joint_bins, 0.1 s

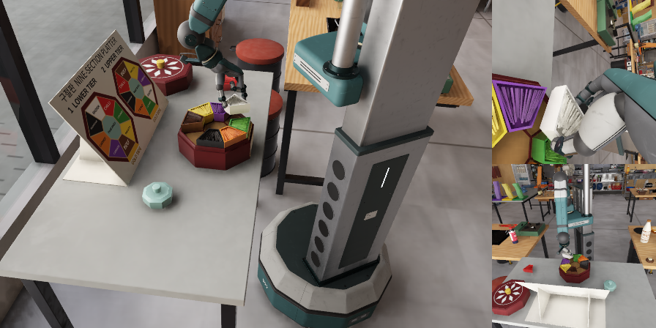R joints -70 49 100 70 136, 178 357 144, -45 -1 -89, 23 -97 -11, 37, tips 15 11 124, 15 82 125, 6 45 64. Torso joints 737. Base. Camera -760 750 793, 68 -32 -67, -40 -92 3

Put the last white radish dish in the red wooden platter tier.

128 131 127 126 128 58 128 128 128 128 128 128 128 128 128 128 128 128 128
